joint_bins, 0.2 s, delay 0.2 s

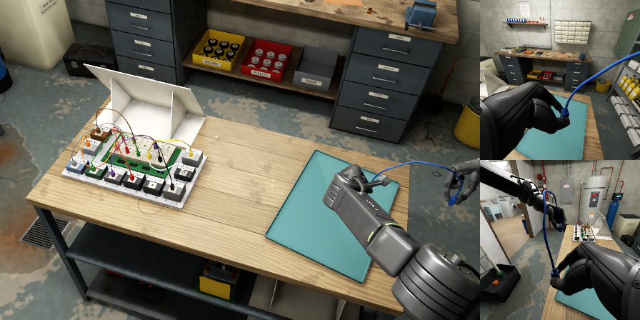R joints 113 57 -119 124 104 -22 45, 440 -56 409, -29 60 -74, 90 43 0, 2, tips 13 29 104, 14 49 105, 6 38 55, -9 35 48, -18 35 44. L joints 119 31 -142 81 9 34 150, 590 86 411, -31 -59 -74, -88 47 0, 1, tips 13 -30 104, 13 -50 105, 5 -37 54, -8 -36 48, -19 -35 44. Torso joints 945. Base. Camera 300 766 1214, 50 -44 -74, -62 -78 5

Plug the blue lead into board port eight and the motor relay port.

127 129 128 128 129 128 126 0 128 128 128 128 128 128 128 128 128 128 128 128 128 128 128 128 127 128 128 128 128 128 0 128 128 128 128 128 128 128 128 128 128 128 128 128 128 128 128 126 139 125
